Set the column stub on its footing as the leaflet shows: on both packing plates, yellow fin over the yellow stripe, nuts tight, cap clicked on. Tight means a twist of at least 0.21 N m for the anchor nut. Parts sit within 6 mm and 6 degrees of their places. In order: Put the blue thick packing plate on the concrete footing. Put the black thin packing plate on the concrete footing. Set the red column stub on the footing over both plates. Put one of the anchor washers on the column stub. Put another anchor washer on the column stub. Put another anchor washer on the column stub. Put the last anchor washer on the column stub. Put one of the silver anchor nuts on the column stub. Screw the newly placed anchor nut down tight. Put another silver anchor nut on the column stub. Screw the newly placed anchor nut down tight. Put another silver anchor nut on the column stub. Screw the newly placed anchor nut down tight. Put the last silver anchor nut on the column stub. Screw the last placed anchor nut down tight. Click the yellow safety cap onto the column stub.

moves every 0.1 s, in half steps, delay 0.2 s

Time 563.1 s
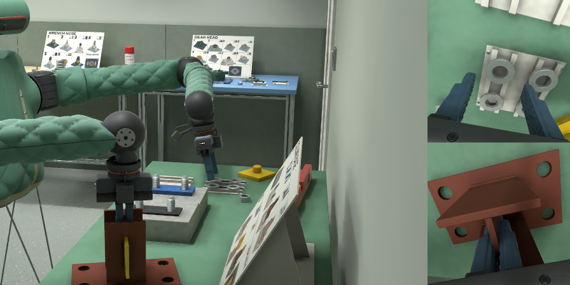C514 R456626551499600501598501521005e331576530 L501640699520598497515500599056e474578828

R497446504
R499448503
hold
hold
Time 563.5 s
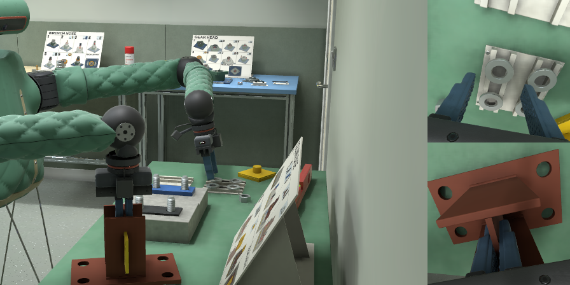C514 R456622551499600501598500521005e331575530 L501640699520598497515500599056e474578828

hold
hold
hold
R497472504
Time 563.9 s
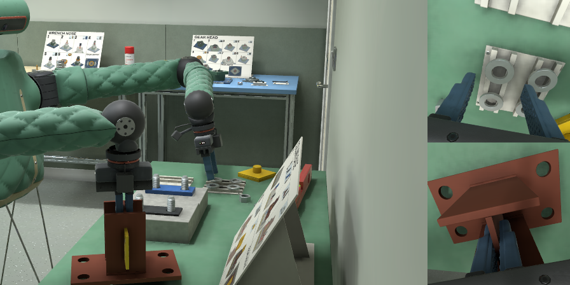C514 R456621551500600501598500521005e331575530 L500640699520598497515500599056e474578828

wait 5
R499470503500502500500
R499468503
R499466503499504498500
R497464504499506498500
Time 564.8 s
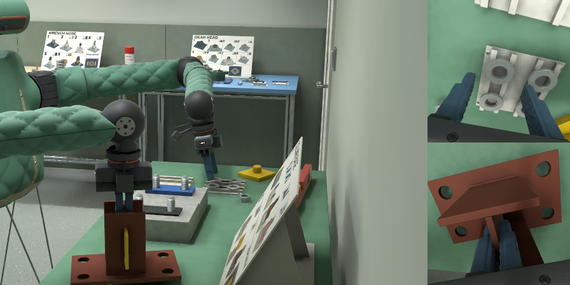C514 R456621551499600501598500520005e331575530 L500640699520598497515500599056e474578828

R498460505500508500500
R498458505500508500500
R499458507499506498500
R496456506499506498500
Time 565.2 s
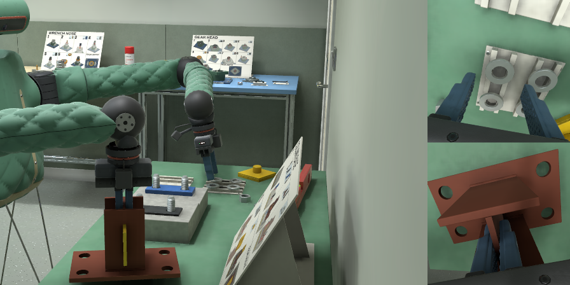C514 R456618551500600501599500514005e331574530 L500640699520598497515500599056e474578828

R496456506500508500500
R499454507500508500500
R500456509499508498500e522490504
R499456507499508498500e515490503
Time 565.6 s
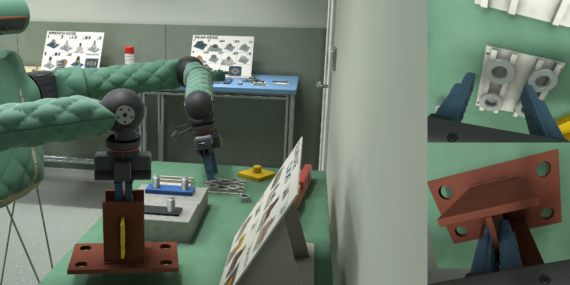C514 R456615552500600501600500509005e331574530 L500640699520598497515500599056e474578828

R498456505500508500500e522490504
R500454504500508500500e522490504
R501454506499508498500e522490504
R499454507499508498500e518490504
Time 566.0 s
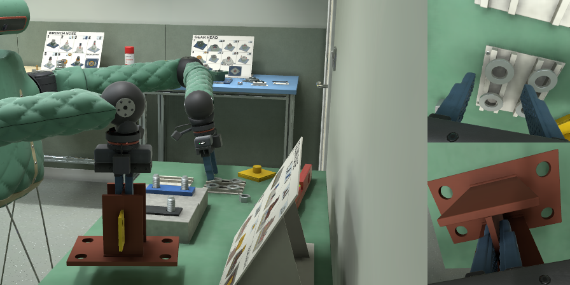C514 R456611553500600501600500502005e332572531 L500640699520598497515500599056e474577828

R496454506500508500500e518488504
R496454506500506500500e518488504
R498454505499506498500e515490503
R498458505500508500500e515492503
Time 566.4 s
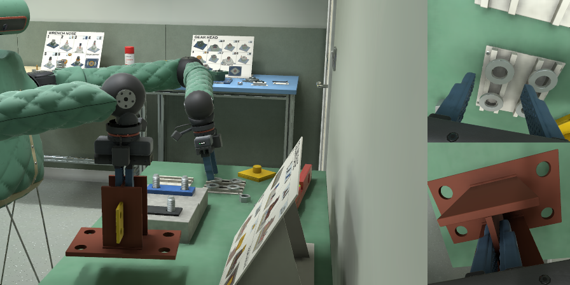C514 R456607553500600501600500496005e332571531 L501640699520598497515500599056e474578828

R498460505500508500500e522492504
R498464505499506498500e520496503
R498466505499504498500e515492503
R498470505500502500500e518490504
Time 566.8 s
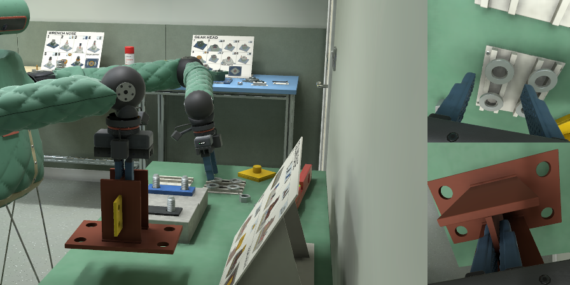C514 R456604554500600501600500491005e333570531 L500640699520598497515500599056e474578828

R498470505e520496503
Re520498503
Re520496503
R497472504500502500500e515492503
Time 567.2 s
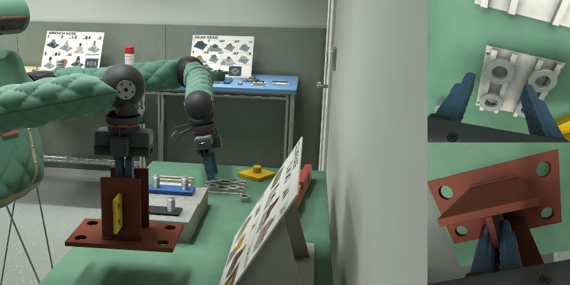C514 R456604554501600501599499490005e333570531 L500640699520598497515500599056e474578828

Re520494503
Re517496503
hold
hold
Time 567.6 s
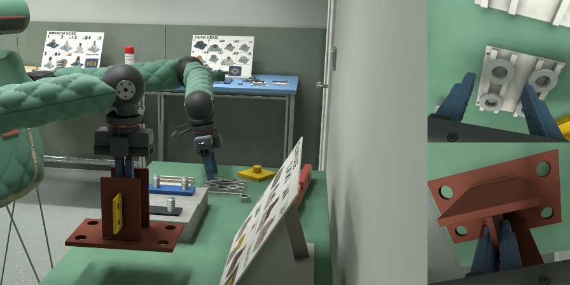C514 R456604554501600501599500489005e333570531 L500640699520598497515500599056e474578828

hold
R499470503500502500500
R499468507500506500500e515494503
R498468510499508498500e518492504
R500466513500510500500e522494504
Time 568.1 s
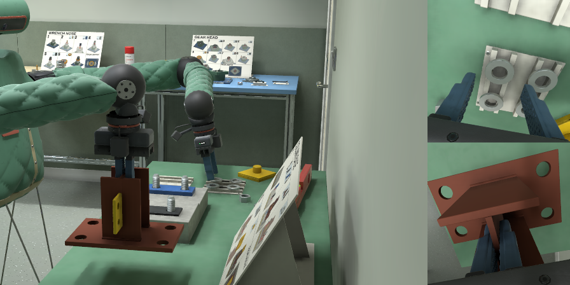C514 R456604554500600501599500487005e333570531 L500640699520598497515500599056e474577828

R501462515500512500500e525490505
R500460518500514500500e521488505
R500460518499518498500e521490505
R500460522498518501500e523486506
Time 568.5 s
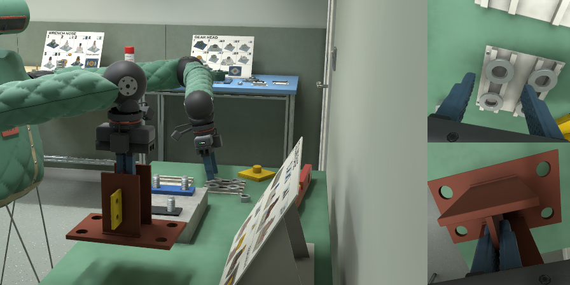C514 R457602556501600501598500478005e334569531 L501640699520598497515500599056e474577828

R504458525498518501500e528488506
R504458529500518500500e528490506
R506460533499518498500e526486507
R503464537499518498500e526488507
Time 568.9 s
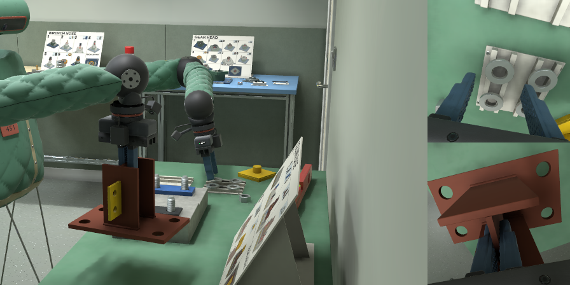C514 R457599560500600501593500464005e335567532 L500640699520598497515500599056e474578828

R504464538500520500500e529486508
R502466539500518500500e531486509
R503468541498518501500e531486509
R503472541500518500500e531488509
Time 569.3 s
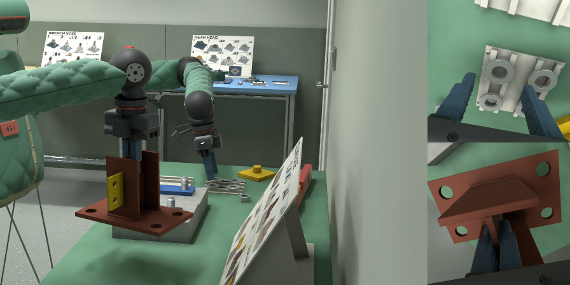C514 R459597568501600501586500450005e338565533 L500640699520598497515500599056e474578828

R503474541500518500500e531488509
R505474540499520498500e531490509
R505472540498518501500e534488510
R504472543498518501500e535484511
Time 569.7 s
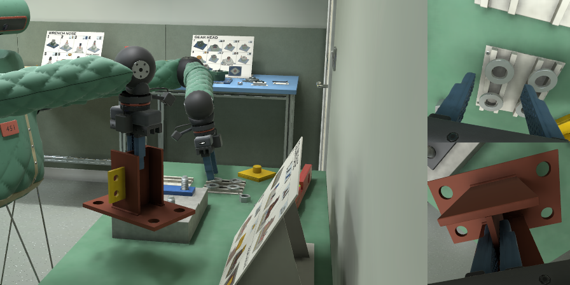C514 R460597576501600501578500438005e341564534 L501640699520598497515500599056e474578828

R501472542500518500500e532488511
R502472539499518498500e530490510
R503472541500518500500e532488511
R504474543500520500500e535488511
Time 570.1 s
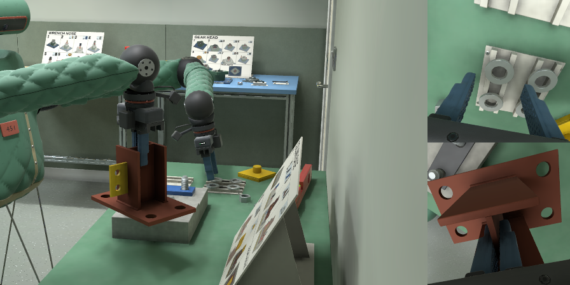C514 R461597584501600501568500426005e345562535 L501640699520598497515500599056e474578828

R504474543500520500500e535490511
R505474540497518499500e533486512
R505474540498518501500e533486512
R505472540500518500500e537486515
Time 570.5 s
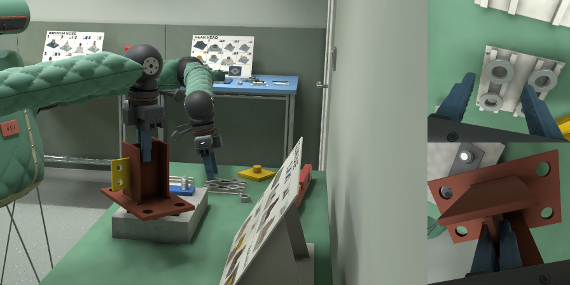C514 R462597593501600501555500416005e349560536 L501640699520598497515500599056e474577828

R505470540500518500500e537486515
R505472540497518499500e537486515
R503472541498520501500e535482516
R501474542500520500500e535486516
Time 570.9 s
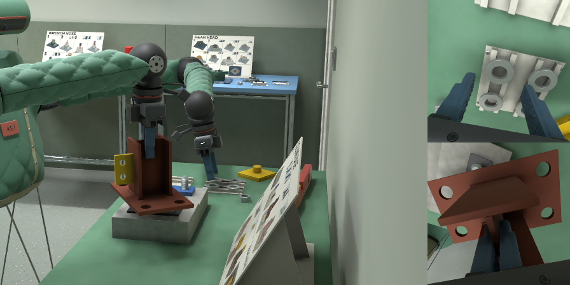C514 R463597601501600501542500409005e353558538 L501640699520598497515500599056e474578828

R502472544500518500500e535486516
R503472541500516500500e535486516
R503472541500518500500e533486517
R503474541497520499500e536486518
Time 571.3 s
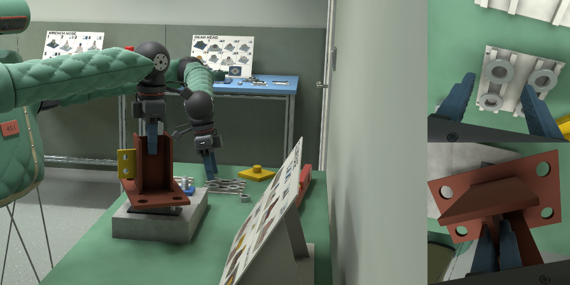C514 R464597610501600501527500404005e358555541 L501640699520598497515500599056e474577828

R503474541497518499500e537486519
R503472541500518500500e537484519
R503474541500518500500e534486519
R503474541500518500500e535484520
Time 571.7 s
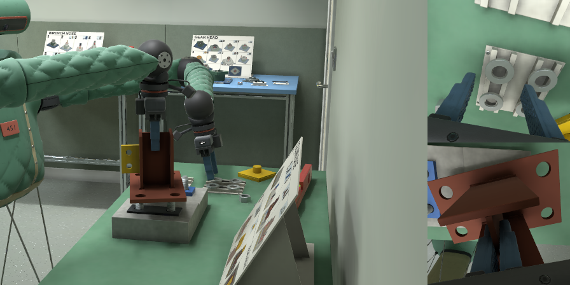C514 R465597618501600500512500401005e363553543 L501640699520598497515500599056e474577827

R502474539500518500500e535486520
R501472538500516500500e535488520
R502474535497516499500e532488519
R502478530498512501500e532490519
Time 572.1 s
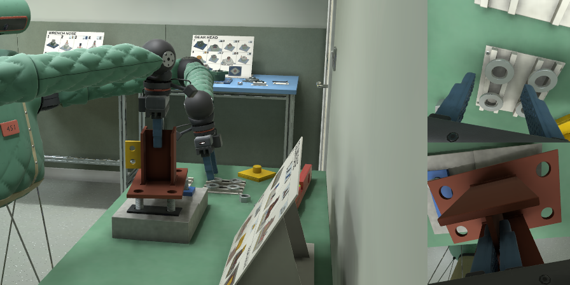C514 R466597627501600501496501400005e369550547 L501640699520598497515500599056e474577827

R503478528500508500500e529492517
R503478523500506500500e525494514
R501480520499504498500e523492515
R500482518498502501500e525496514
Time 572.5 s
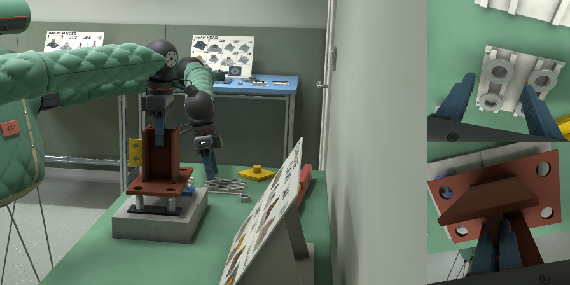C514 R467598633501600500488501401005e372549549 L501640699520598497515500599056e474577827

R499480516e524500512
R500478513500502500500e519498511
R501478511e516498510
R499476507e515500508
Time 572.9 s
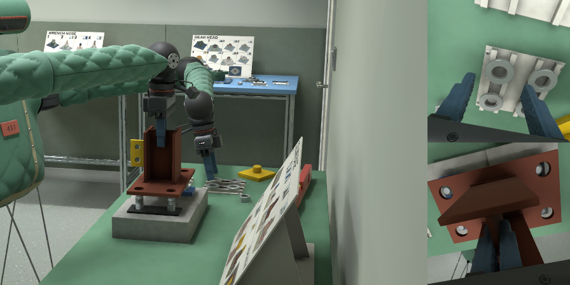C514 R468600635500600500487500401005e374548550 L501640699520598497515500599056e474577827

R496474506e516498510
Re513498507
Re513498507
Re513498507
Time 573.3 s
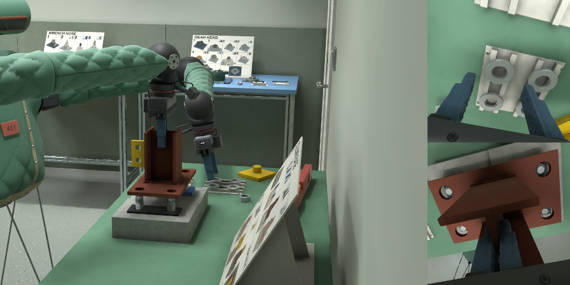C514 R468600637501600500486500401005e375548551 L501640699520598497515500599056e474577827

Re513498507
Re513500507
Re513500507
Re513498507
Re513498507
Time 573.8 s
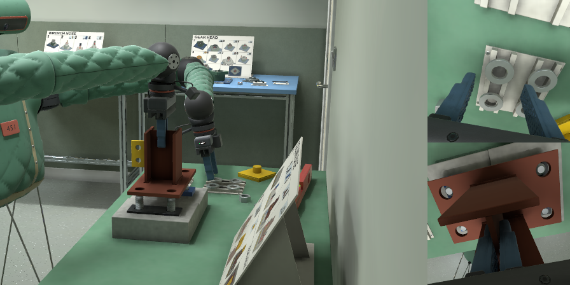C514 R468600637501600500486500401005e375548551 L500640699520598497515500599056e474577827

Re513498507
R496476502e511496508
Re511496508
R497476504
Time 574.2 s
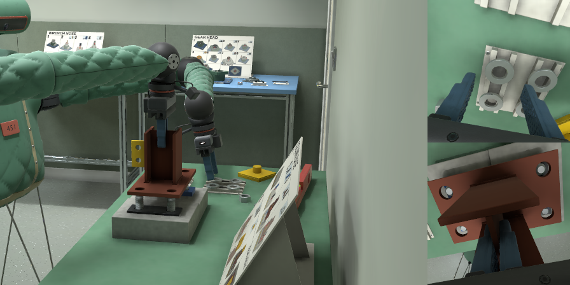C514 R468600637501600500486500401005e375548550 L500640699520598497515500599056e474577827

R497476504
R497478504
R496480502e512502505
R496482502e514504506
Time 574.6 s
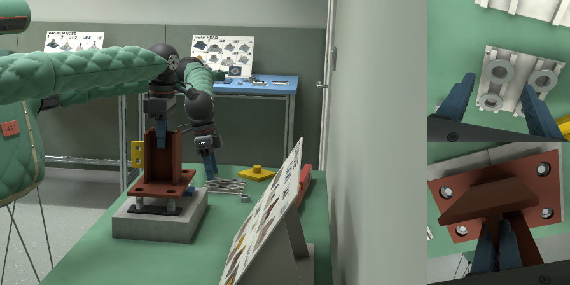C514 R468601637501600500486500401005e375548550 L501640699520598497515500599056e474577827

R497484504e514504506
R497482504e512502505
R497482504e513500507
R497480504e515502508
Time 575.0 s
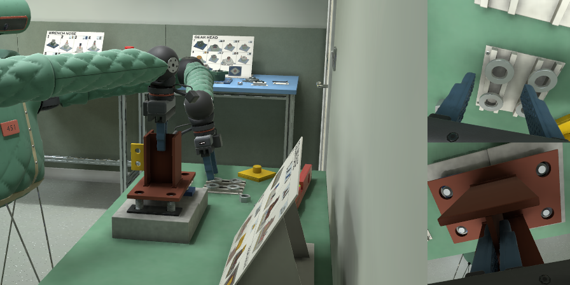C514 R468603636501600500486500401005e375549550 L500640699520598497515500599056e474577827

R497482504e515502508
R497482504e512502505
R497482504e512502505
R497482504e515502508
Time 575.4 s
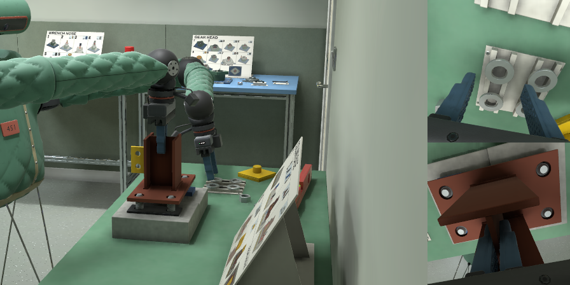C514 R468604637501600500486500401005e375550550 L500640699520598497515500599056e474577827

R497482504e515502508
R499482503e515502508
R499482503e512502505
R497482504e513500507
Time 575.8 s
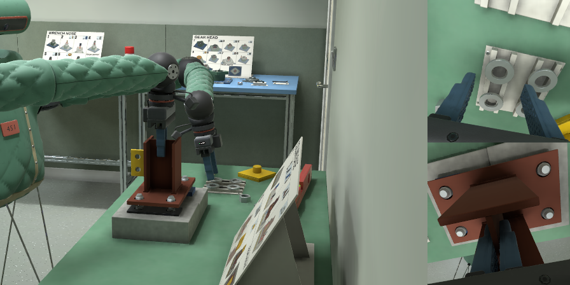C514 R468607637501600500486500401005e375551550 L501640699520598497515500599056e474577827

R497482504e515502508
R497482504e514504506
R497482504e513500507
R497482504e513502507
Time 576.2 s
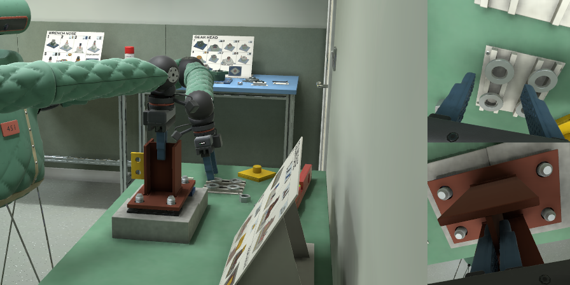C514 R468608637501600500486500401005e376551550 L501640699520598497515500599056e474577827

R498482501e512502505
R498482501e515502508
R497482504e514504506
R497486504e512504505
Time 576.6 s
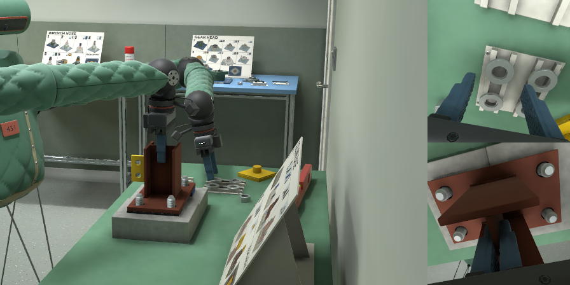C514 R468610636501600500486500401005e376552550 L500640699520598497515500599056e474577827

R497488504e513504507 L499496503
R497492504e515506508
Re514506506
R497494504e511506504
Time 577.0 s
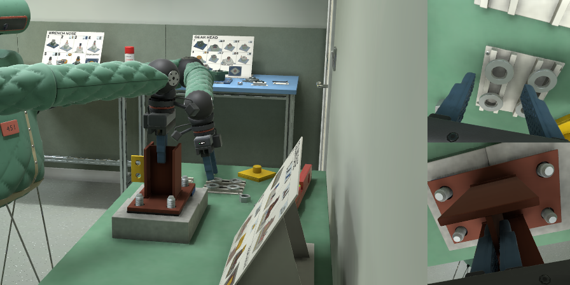C514 R468610636501600500486500401005e376552550 L500640699520598497515500599056e474577827

Re512506505
R499474503
hold
hold
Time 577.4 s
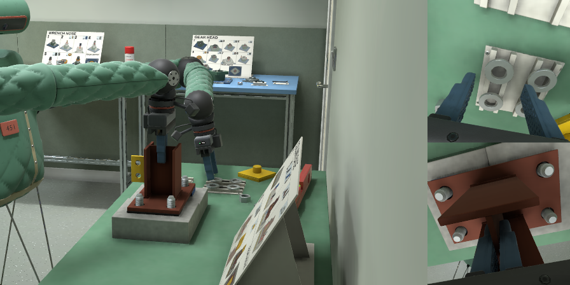C514 R468610636501600500486500401005e376552550 L500640699520598497515500599056e474578827

hold
hold
hold
R496476505
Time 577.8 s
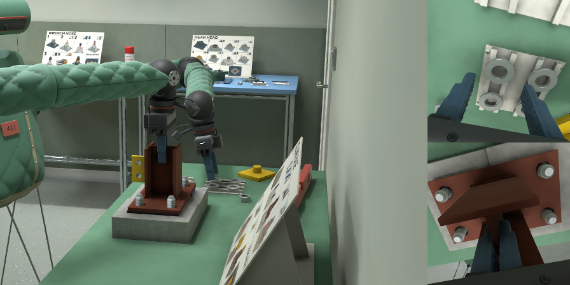C514 R468610636501600500486500401005e376552550 L501640699520598497515500599056e474577827

R496478505
R497480504
R499482503
R499484503
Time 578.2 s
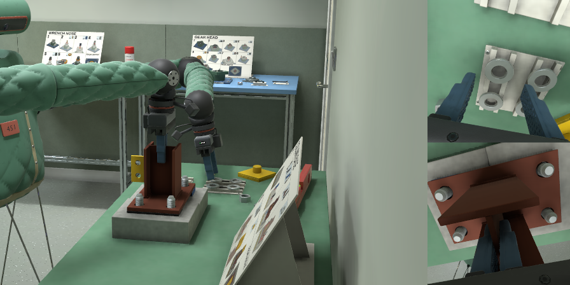C514 R468610637501600500486500401005e376552549 L501640699520598497515500599056e474577827

R497508504500500500523
hold
hold
hold
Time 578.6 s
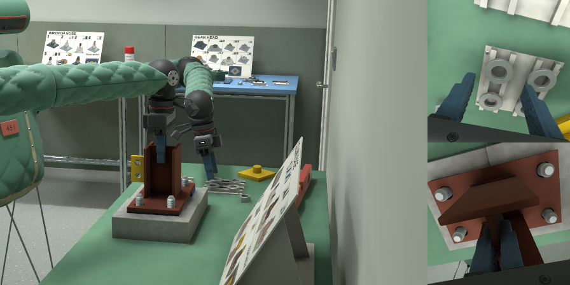C514 R467611637501600500486500401028e376553549 L500640699520598497515500599056e474577827

R500502500
hold
hold
hold
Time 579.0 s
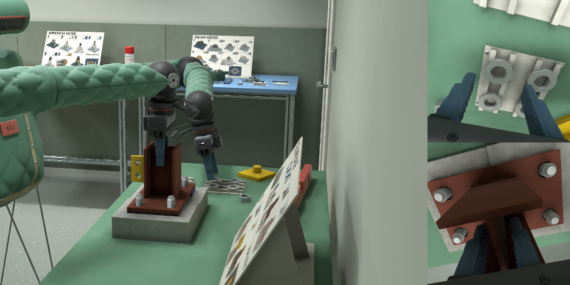C514 R468612637501600500486500401028e376553549 L501640699520598497515500599056e474578827

hold
hold
hold
R497496499
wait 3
R497492504
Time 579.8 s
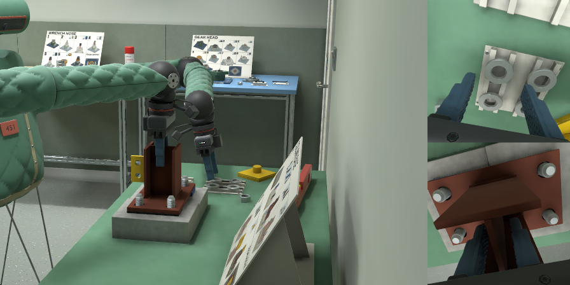C514 R468612636501600500486500401028e376554549 L501640699520598497515500599056e474578827

R496486502
R498474501
R499462503
R499448503
